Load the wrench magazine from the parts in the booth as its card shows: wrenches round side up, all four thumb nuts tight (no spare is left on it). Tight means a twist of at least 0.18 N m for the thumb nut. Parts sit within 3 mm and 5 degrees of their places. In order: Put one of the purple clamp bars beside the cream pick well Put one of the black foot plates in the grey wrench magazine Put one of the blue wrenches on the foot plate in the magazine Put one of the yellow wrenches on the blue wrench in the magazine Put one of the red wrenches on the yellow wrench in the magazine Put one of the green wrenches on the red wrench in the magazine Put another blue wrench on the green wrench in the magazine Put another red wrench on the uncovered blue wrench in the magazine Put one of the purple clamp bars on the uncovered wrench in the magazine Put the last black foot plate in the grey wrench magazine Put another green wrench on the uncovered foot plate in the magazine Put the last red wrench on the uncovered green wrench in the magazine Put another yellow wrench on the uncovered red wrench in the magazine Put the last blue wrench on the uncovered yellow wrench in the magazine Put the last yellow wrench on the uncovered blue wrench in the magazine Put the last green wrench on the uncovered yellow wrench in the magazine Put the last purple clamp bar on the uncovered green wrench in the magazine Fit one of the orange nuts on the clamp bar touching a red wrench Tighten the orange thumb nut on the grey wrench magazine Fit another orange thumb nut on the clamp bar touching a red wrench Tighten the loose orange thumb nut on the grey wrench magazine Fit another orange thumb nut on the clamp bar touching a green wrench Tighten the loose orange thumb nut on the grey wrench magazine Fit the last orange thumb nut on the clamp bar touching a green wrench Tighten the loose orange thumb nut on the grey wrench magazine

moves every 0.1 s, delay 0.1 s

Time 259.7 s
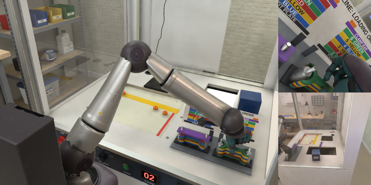C529 R593662423520598492550497587012t517528607i518564608m506544565r490542557l478541552e498568423

R485465499t500501500m500500506r500499506l501498503
R470469512m500499505l501500505e462478498
R455479524500501500500m500499504r500499505e452476499
R444491533m500500502r500500502e446476496
R440497534500501500500r500500502l500500501e445476489
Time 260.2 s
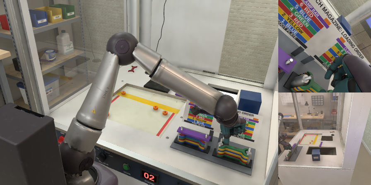C529 R584651426520598492550496586012t517528607i518566608m506543573r490540564l479539558e487561421

R440500533500501500500
R440501533
R440501534500501500500
R439501536500501501500e458486472
R440500539e462490474
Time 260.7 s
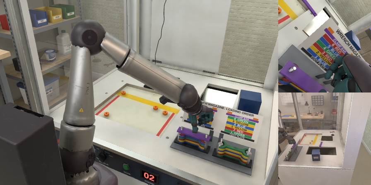C529 R559650441520598492552496586012t517528607i518566608m506544574r490540566l479539559e464551413

R444500542500501501500e466494483
R455502549500501500500
R470505556500501500500
R490507561500501500500
R508510563500501500500
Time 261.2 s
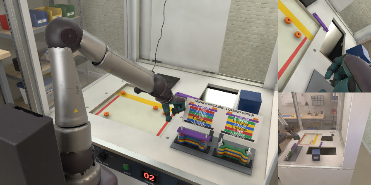C529 R537651461520598492553497585012t517528607i518566608m506544574r490540566l479539559e450550410

R520511563500501500500
R526513562e510536563
R527513561501501500500e512539560
R527514561501501500500e514542555
R528513561501501500500e517544550
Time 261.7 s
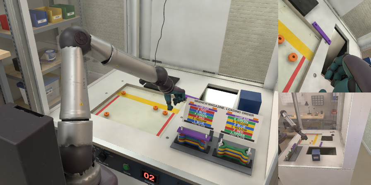C529 R545656488519598490555497584012t517528607i518566608m506544574r490540566l479539559e452563437

R530513560501501500500e520548546
R530513560501501500500
R530513560501501500500
R530512561501501500500
R530512560
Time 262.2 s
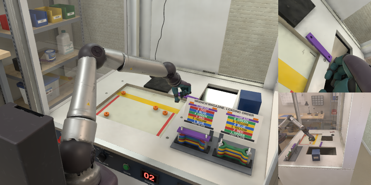C529 R558663518519598490556498583012t517528607i518566608m506544574r490540566l479539559e463588459

R529511559501501499500e540560522
R527511555e545560515
R521510546501501500500e544554507
R515508534
R509504519
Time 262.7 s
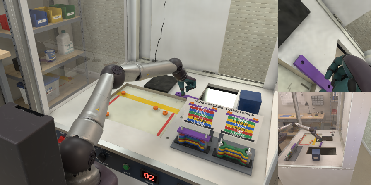C529 R569668540519598490557498582012t517528607i518566608m506544574r490540566l479539559e478608465

hold
hold
hold
R500499499
hold
R500502498t499491500i499508499
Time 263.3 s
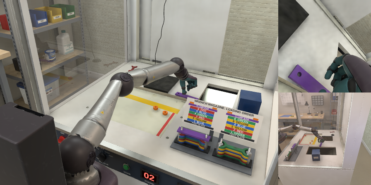C529 R571669546519598490558497582012t517528607i518566608m506544574r490540566l479539559e484615465

R500507497
R500512497
R500516497t500498499
R500517497
R500516497
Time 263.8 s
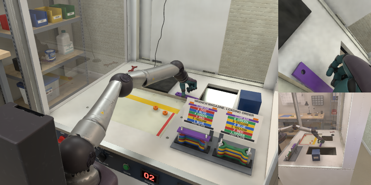C529 R571673545519598490558497582024t517520606i517574607m506544574r490540566l479539559e484616465

R500511498
R500506499
hold
Ri500500501
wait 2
R500500498500501500500t500504501i500496501
hold
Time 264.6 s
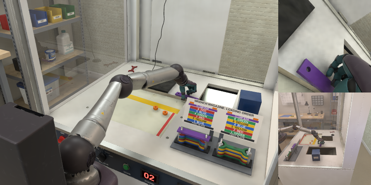C529 R571677545519598491558497582024t517520606i517573607m506544574r490540566l479539559e483617466

R500501498t500503500i500495500
R500501498500500500500t500503499i500495500
Ri500495500
Rt500503500i500496501
R500499498t500499500i500499500
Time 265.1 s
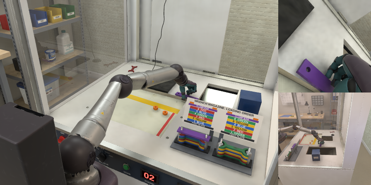C529 R571677545519598491558496581016t517524606i517567607m506544574r490540566l479539559e483617466

R500497498t501503499i501496499m500500498r500500498l500500499
R500492498t501507497i502493496m500500497r500500497l500500497
R500485498t500508497i501492496m500500497l501500497
R500477498t500508497i501492497m500500497r500500497
R500474498t500505499i500494499m500500497r500500497l501501498
R500481499t500504499i501495499m500500497l500500498
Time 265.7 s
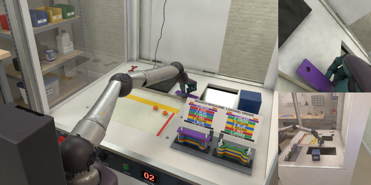C529 R571672545519598491558497581015t517526606i517567607m506544570r490540562l479539556e483614465

R500489499m500500497r500500497l500500498
Rm500500497l500500498
Rm500500497r500501497l500501498
hold
Rm500501498l500501499
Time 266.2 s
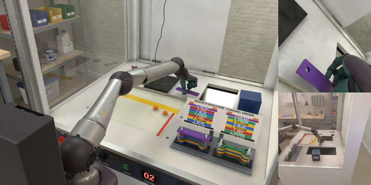C529 R571668545519598491558497581015t517526607i518567608m506544566r490540559l479540553e484613465

Rr499501499l500501499
hold
hold
R500499498
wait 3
R495497489
R489495478
R481491463500499500500e459463499
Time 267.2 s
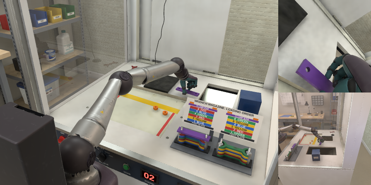C529 R571668543519598490558497581015t517526607i518567608m506545564r490542557l478541552e480609465

R475490453r500501499e455455494
R472489445500499500500e456449487
R471489442500499500500t500505498i501493497e462447480
R471488441499499500500t500506498m500500499e468448474
R470488441499498500500t500507497i501492496e473450469
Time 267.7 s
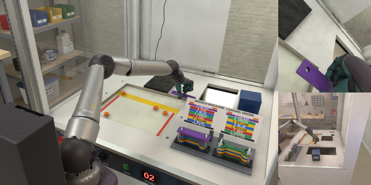C529 R561664525519598492557496582015t517526607i518566608m506545564r490543557l478541551e464592461

R470488442t500508497i501491496l500500499e477453465
R471489442t501509497i502490496e480455462
R470489442499499501500e482458459
R470488441e484459455
R469487440499498500500t500509496e484461450
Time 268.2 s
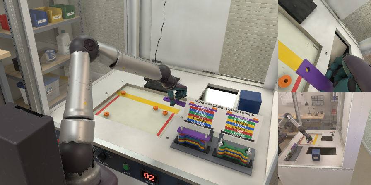C529 R548659500520598492555496583015t517526607i518566608m506545563r490543556l478541551e454570445

R470487439e486463445
R470487439e487466441
R473488438500499501500e489470437
R480488438e495474436
R492489437500499501500e502479438
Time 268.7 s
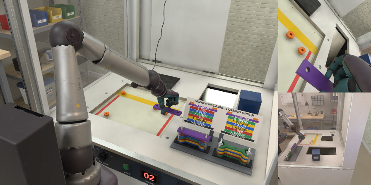C529 R534654475520598492554496584015t517526607i518566608m506545563r490543556l478541551e448554420

R513491442499499500500
R532494448499499500500
R548496457499499500500t500507497i501491496
R556497463500499500500t500504498i500494498r500501499e528506525
R559499467500498500500t500503498i500495498
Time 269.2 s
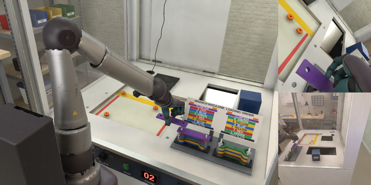C529 R539651451520598492552497585015t517526607i518566608m506545563r490543556l478541551e453548403

R560500469t500504498i501494498
R560500470t500505498i501493497
R560499470500499500500t500506497i502492496
R560499470t500507497i502491496e550522525
R559500470500499500500t500508497i502490496e552524520
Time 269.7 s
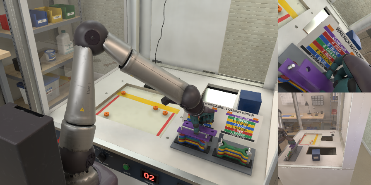C529 R565651437520598492550497586015t517526607i517566608m506545563r490543556l478541550e470554417

R556502471t500509496e552525513
R552503472500499499500e549524506
R542504477501499499500e541521502
R531505482
R518504490
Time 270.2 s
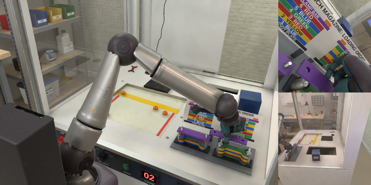C529 R589652425519598492549497587015t517526607i518566608m506545563r490543556l478541550e491564423

Rt500507497i501491496
Rt500504498i500494497
Rt500503499i500495498
Rt500503498r500500501l500500501
hold
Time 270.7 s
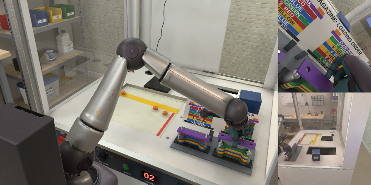C529 R594653423520598493549497587015t517526607i517567608m506545563r490543556l478541550e496567423

Rm500500501
hold
hold
R499499500
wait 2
R498501499499499500500
R498503498498498500500
R498504498
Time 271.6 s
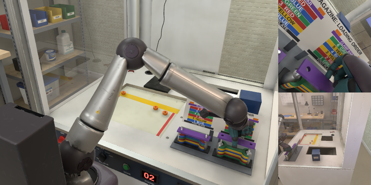C529 R594653423520598492548497588015t517526607i517567608m506545564r490543557l478541551e496567423

R499504499
R499504499
R499505499
hold
hold
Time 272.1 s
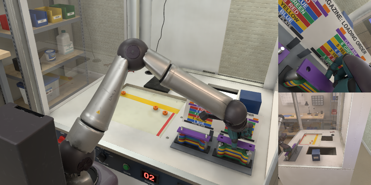C529 R593656423520598491547498588015t517526607i517567608m506545564r490543557l478541551e497567423

hold
hold
R500505499
R500510499
R499513499
R499511499
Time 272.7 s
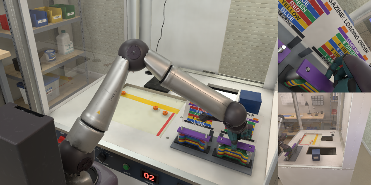C529 R593658423520598491547498588015t517526607i517567608m506545564r490543557l478541551e498568423

R499507499
hold
hold
hold
Rt499502499i501496498
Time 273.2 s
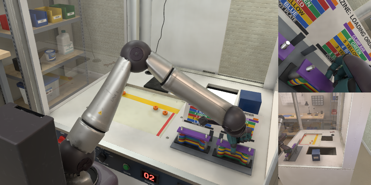C529 R593661423520598491547498588015t517526607i517567608m506545564r490543557l478541551e499569423

Rt500501500i500498500
Rt500499500i500501500
R499498499t500496500i500503500
R498493497t499494500i499505500
R496485495t499494500i499507500m500499505r500498504l501498502
R491476496500499500500t499497500i499504500m500500506r500499504l500499503
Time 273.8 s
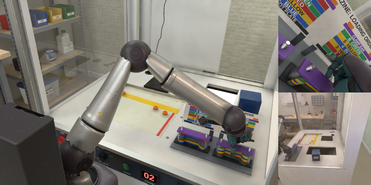C529 R593660422520598491547498588020t517522607i517570608m506545564r490543557l478541551e499569423

R484470499500498501500m500500506r500498506l501498506e480486496
R470475510501496502500m500500505r500500504e471483497
R456484522501494502500m500499504r500500502l500500503e464481497
R447494530501492503500i500500499m500499503r500500502l500500502
R443500533501491503500
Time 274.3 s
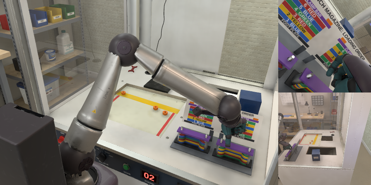C529 R582650426519598493542498591025t516519607i516574608m506544573r490542563l478539558e485560421

R442503533501491504500t500501500m500500501
R443503533501491504500r500499501l501500501e464484489
R443503533501491504500e466486488
R443503533501491504500r500499501e468487485
R444504532501491504500e471489483
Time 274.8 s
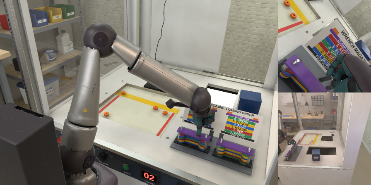C529 R560651440515599496531499595024t516520607i516574607m506543574r490540565l479539559e472554417

R446505533501491504500e475491484
R451507539500492504500e481495492
R458508546500492504500e488499503
R469512554500491504500e497506519
R480515559501491504500e504513533
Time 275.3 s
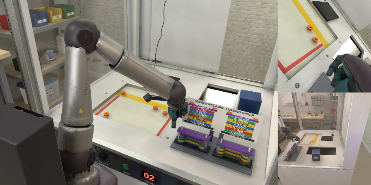C529 R538654457510600499519499598024t516520607i516574607m506543574r490540566l479539560e462551412

R492517562501491504500
R500517563501491503500
R505517562500492503500
R505516562500492503500
R505516560501492504500e517532541
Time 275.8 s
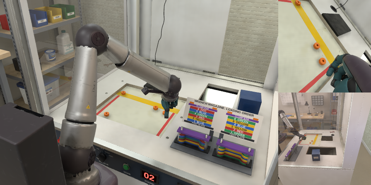C529 R534661484505600499506500600024t516520607i516574607m506543574r490540566l479539560e466559429

R505516555501492503500
R505513545501494502500
R504509535501496502500
R504505520501498501500
hold
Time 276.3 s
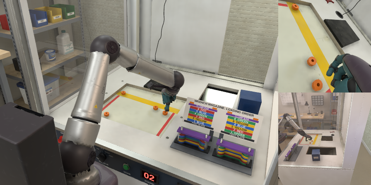C529 R536668506500600499495501600024t516520607i516574607m506543574r490540566l479539560e473571443

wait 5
R501499499
hold
hold
hold
Ri500500501
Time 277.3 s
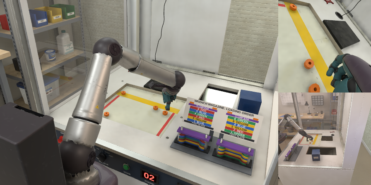C529 R537668509500600500494500600024t516520607i516574607m506543574r490540566l479539560e475573445

Rt501498504i500503506m500500504
Rt501490513i501513515m499505523
Rt502479517i503524516m498528544
Rt498473511i505525509m499552543
Rt498478503i505513502m500555525
Ri505506499m502537506
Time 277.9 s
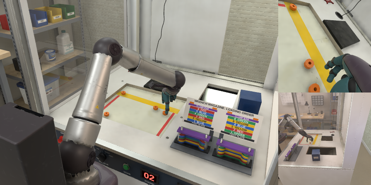C529 R537668509500600500494500600082t516495624i520603625m504581623r490540566l479539560e475573445

Rm502516500
hold
R500500499t500505501i500493501m501493500
R499504498t500512501i500485501m500488500
R499509498t499515501i500486501m500488500
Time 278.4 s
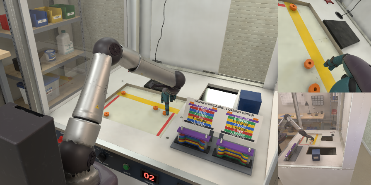C529 R537668509500600500494500600095t516491624i524600625m507601625r490540566l479539560e475573445

R499513498t499513500i500489500m500488500
R499515499t500512500i500489500m500488500
R500515499t500513500i500490500m500488500
R500514499t500513500i500489500m500488500
R501509499t500503500i500499500m500499500
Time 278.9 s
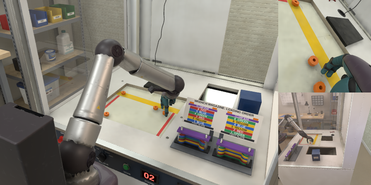C529 R536675509500600500494500600050t515515624i524579626m506580625r490540566l479539560e476575446

Rt501507499i500496499m500496499r500500498l500500498
Rt500502500i500497500m500496500r500501500l500500501
Rt500503500r500500501l500500501
Rt500503500i500498500m500499500r500500501l500500501
Rt501511498i500494499m500496499r500500498l500500498
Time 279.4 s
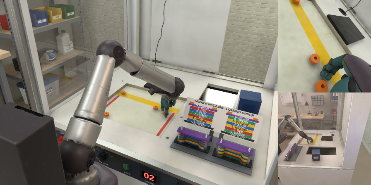C529 R536676509500600500494500600040t515520624i524574626m506575625r490540566l479539560e477576446

Rt500504500i500494500m500495500r499500500l500500499
Rt499502500r500500501
Rt499500501i500496500m500496500l500500501
Rt500502501i500495500m500495500
Rt500503500i500495500
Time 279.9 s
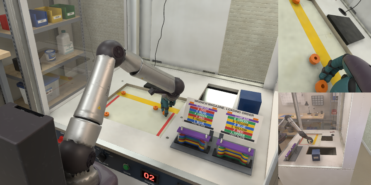C529 R536676509500600500494500600028t515525624i524567625m506569625r490540566l478539559e477576446

Rt500504500i500495500m500496500
R500498499t500505500i500495500m500495500
R500497499t500499500i500499500
R500493499t500502500i500498500m499500500
R500488499t501509498i499495499m500498499r500500499l501500499e495498500
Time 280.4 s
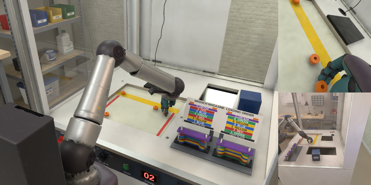C529 R536676509500600500494500600023t515526625i524563626m506563626r490540566l478539560e477576446

R500482499t502517496i499493498m500496498r500500497l501500497
R500477499t502519494i498491497m500493497
R500478498r500500497l501500497
Rt502518495i498489497m499491497r500500497l501500497
Rr500500497
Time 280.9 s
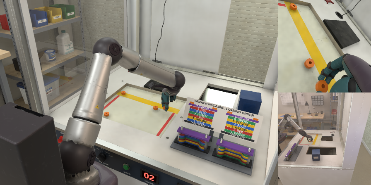C529 R536668508500600500495500600019t515529624i523563626m506564625r490540563l479539556e474573445

Rr500500497l500500498
hold
Rr500501497l500501498
R500499498
R499496490
R498492479500501500500r499501498l500501499
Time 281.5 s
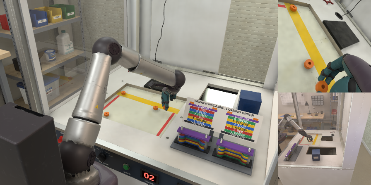C529 R536667508500600500494500600019t515529624i523562626m506563625r491541558l479540552e474573444

R497486465500503500500
R496483455500504500500
R495480448501505500500t501518494r500502499l500501499e487474470
R495480444501505501500e486474468
R495479443500505501500
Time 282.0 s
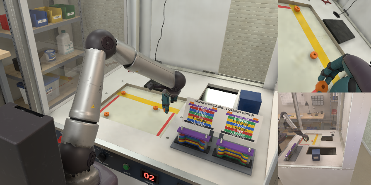C529 R535661492500600501500499600019t514529624i523562626m506563625r490542556l478541551e471564435

R495478442500505501500
R496478441500505501500
R498478440500505500500
R504479441500506500500
R512481445500506500500
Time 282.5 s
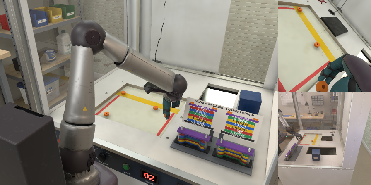C529 R533651464500600502508498600019t514529624i523562626m506563625r490543556l478542551e464552414

R523485454500505501500e504497490
R532490464500504501500e513504505
R532497475500503501500e518508514
R526503483
R515504490
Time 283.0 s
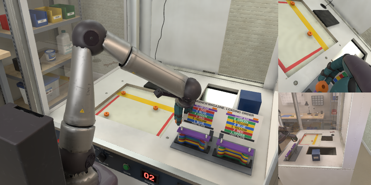C529 R543647450499600503514498599019t514529624i523562626m506563625r490543556l478542551e467552413

hold
hold
hold
R500501499500500499500
R500502499500500498500
R499503499
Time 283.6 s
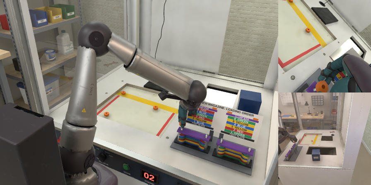C529 R546649448499600502514498599019t514529624i523562626m506563625r490543556l478542551e470553415

R499504500
R500504500
R500505499
R500503499
hold
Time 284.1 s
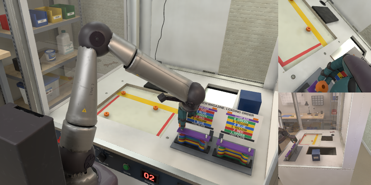C529 R546651448500600502514498599019t514529624i523562626m506563625r490543556l478542551e471554416

Rt503518495i499490496m500491496
hold
hold
R501502499499500500500
R501504499498500500500
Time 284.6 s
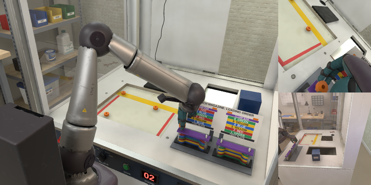C529 R546651448500600502514498599019t514528624i524561625m506563625r490543556l478542551e471554416

R501505499498501500500
R501505499498505500500
R501503499499523500500
R501502499500543500500e469491490
R501501498500555500500
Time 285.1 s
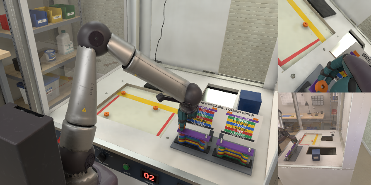C529 R546653448500600499529501596019t516528624i524561625m506563625r490543556l478542551e470554417

R501501498500558500500
R501502498500555500500e455506520
R501502498500553499500
R501501498500551499500
R500500498500550498500e440565588
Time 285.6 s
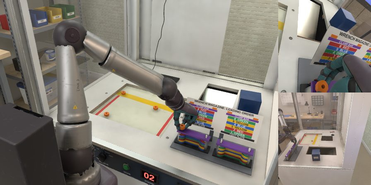C529 R547653448499600500590501545019t515528624i524561625m506562624r490543556l478542551e452554421

R500500498499549499500
R501500498499550499500
R501501498499554500500
R500501497500559500500e496596557
R500501497500563500500
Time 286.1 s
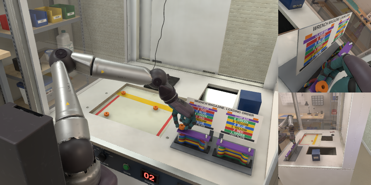C529 R547653448499600500596501471019t515528624i524561625m506563625r490543556l478542551e433586455

R500501497499565500500
R500501497499565500500e545551524
R500501497499566500500
R500501497499566500500
R500501498500566501500e562500501
